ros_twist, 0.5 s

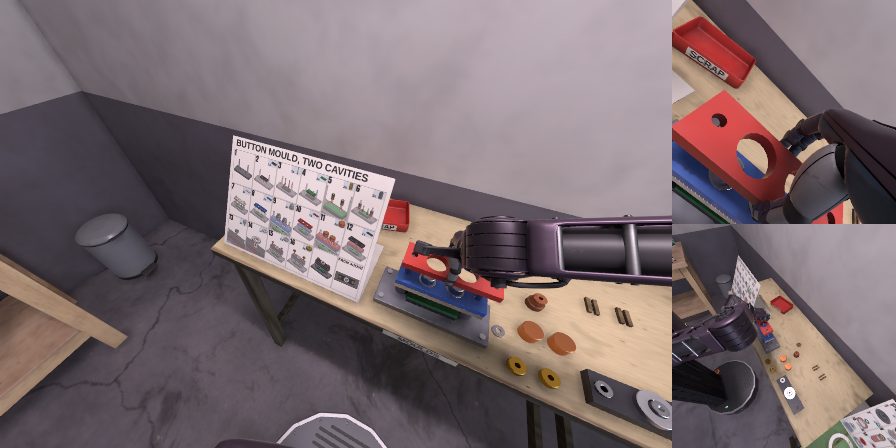R 460 -55 158, 0 -4 -100, 100 0 0, 53, tips 13 8 105, 19 74 106, 6 73 105, -8 35 47, -18 35 42. Base. Camera 124 32 558, 63 30 -72, 43 -90 0

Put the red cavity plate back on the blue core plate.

twist: {linear: {x: 0.000, y: 0.000, z: -0.018}, angular: {x: 0.00, y: 0.00, z: 0.00}}
gripper: {position: 0.038}
thumb: {thumb_x: 0.000, thumb_y: 0.000, thumb_z: 0.000}
index: {index_x: 0.000, index_y: 0.000, index_z: 0.000}
middle: {middle_x: 0.000, middle_y: 0.000, middle_z: 0.000}
ring: {ring_x: 0.000, ring_y: 0.000, ring_z: 0.000}
little: {little_x: 0.000, little_y: 0.000, little_z: 0.000}
cmd_vel: {linear: {x: 0.000, y: 0.000}, angular: {z: 0.000}}
